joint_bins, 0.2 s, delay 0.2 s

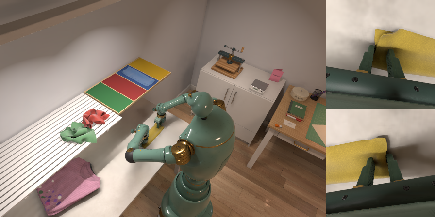R joints 70 33 -87 92 94 -89 84, 475 -144 794, 0 7 -100, 4 -100 -7, 26. L joints 73 28 -93 95 89 -86 98, 466 96 794, 7 -7 -99, 3 -100 7, 26. Torso joints 320. Base. Camera -220 960 2302, 37 -61 -70, -81 -58 8

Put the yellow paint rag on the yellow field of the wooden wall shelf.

128 127 128 128 128 127 129 32 128 127 128 128 128 128 129 31 128 128 128 128
